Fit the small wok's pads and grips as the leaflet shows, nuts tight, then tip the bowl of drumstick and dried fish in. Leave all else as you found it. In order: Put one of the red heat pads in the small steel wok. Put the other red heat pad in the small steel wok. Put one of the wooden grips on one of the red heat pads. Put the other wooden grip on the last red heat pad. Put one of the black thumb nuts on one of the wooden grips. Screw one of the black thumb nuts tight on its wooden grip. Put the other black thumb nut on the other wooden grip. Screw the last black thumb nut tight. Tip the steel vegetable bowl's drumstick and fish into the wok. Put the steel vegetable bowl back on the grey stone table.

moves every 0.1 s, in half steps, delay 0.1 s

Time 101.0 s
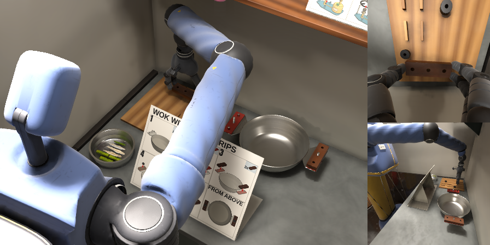C547 R497867634500600500418500557106t500435677i515563678m485563678e531746535

R515480462500476500500
R515478462500474500500e530472484
R514480463498474501500
R514480463498476501500
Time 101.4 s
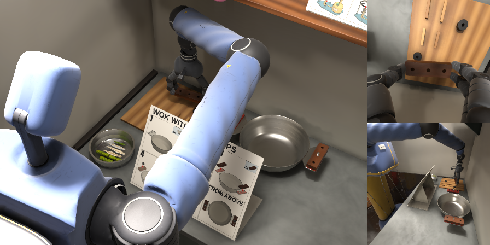C547 R500864626500600500408500540106t500435677i515563678m485563678e540739529

R516480466498476501500
R516482471500474500500
R515482473500472500500
R516484475497470499500
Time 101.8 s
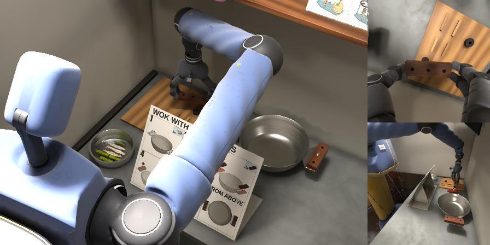C547 R504860620499600500403499523106t500435677i515563678m485563678e546735526

R515486478497470499500
R517488481500470500500
R519488480500470500500
R521486479498470501500e510480490
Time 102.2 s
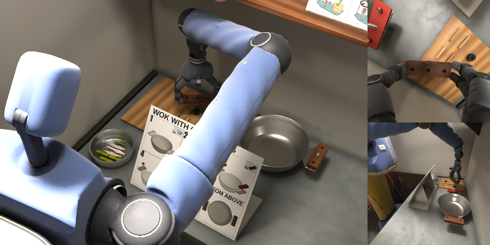C547 R509858614500600500400500497106t500435677i515563678m485563678e551730521

R519486480498468501500e509476488
R519488480500470500500
R516490480500470500500
R520486482500470500500
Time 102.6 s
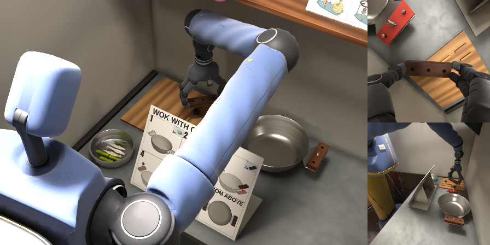C547 R513856610499600499404499474106t500435677i515563678m485563678e554724518

R520486482500470500500
R519488480500470500500
R522490481500470500500
R523490480500470500500
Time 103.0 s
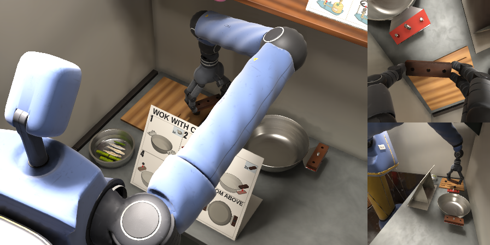C547 R518854606499600499412499452106t500435677i515563678m485563678e558720514

R525492479500470500500
R527494478500470500500e511486487
R529494477500470500500
R530492476500470500500e523500480
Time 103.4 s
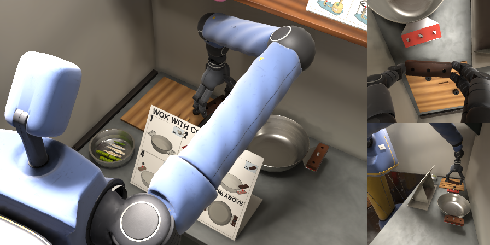C547 R524853602499600499424499435106t500435677i515563678m485563678e560717511

R534496474500472500500e533516477
R534496474499474498500e530512476
R527498478499478498500e516504487
R517498486500484500500
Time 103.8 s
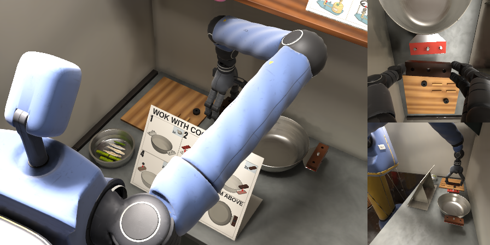C547 R532852596500600499442499418106t500435677i515563678m485563678e567716504

R507496492500490500500
hold
hold
hold
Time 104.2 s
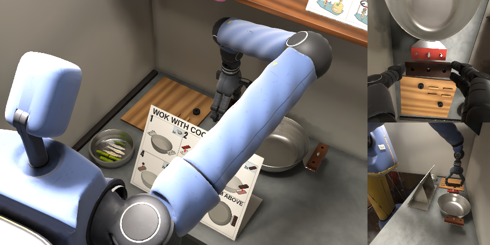C547 R534852595500600499447499415106t500435677i515563678m485563678e568716503

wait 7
R502498499
R505498497
R510498492
R510500490
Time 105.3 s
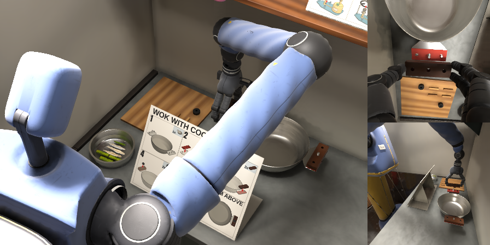C547 R535852595500600499447499415106t500435677i515563678m485563678e568716503

R510500490502502499500
R511500491e513520495
R512500493e517526493
R512504493e517530493
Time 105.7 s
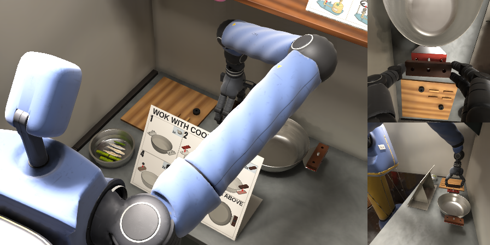C547 R538853593500600500447500415106t500435677i515563678m485563678e572718500

R506504494e509524500
R502502495
R499500498
hold
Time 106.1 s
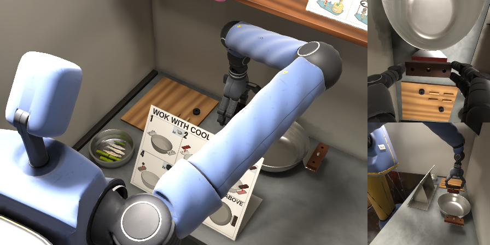C547 R540854592500600500446500416106t500435677i515563678m485563678e574720499

hold
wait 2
R496498497
R495498496
R497498495
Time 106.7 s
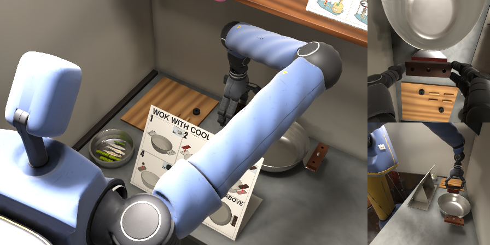C547 R540855592500600500446500416106t500435677i515563678m485563678e574721499

R499498498
R498500501
R497502499
R496502497
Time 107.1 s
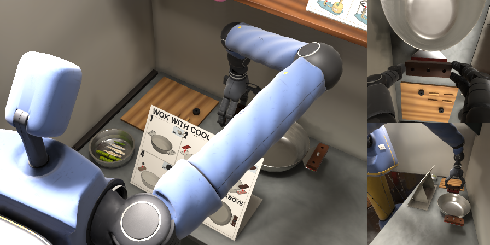C547 R540855592500600500446500416106t500435677i515563678m485563678e574721499

R496502497
R497502499
hold
R497502499
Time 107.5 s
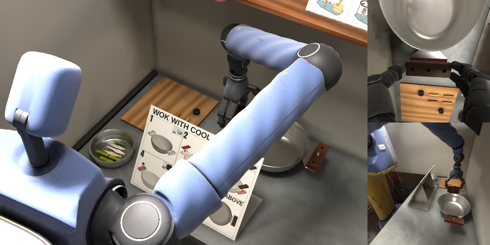C547 R540856592500600500446500416106t500435677i515563678m485563678e574722499

R497504499
R497506499
R497506499
R496506497
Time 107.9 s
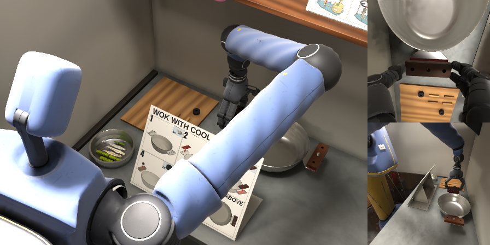C547 R540858592500600500446500416106t500435677i515563678m485563678e574723500

R496506497
R499504498
R499502498
R497502499
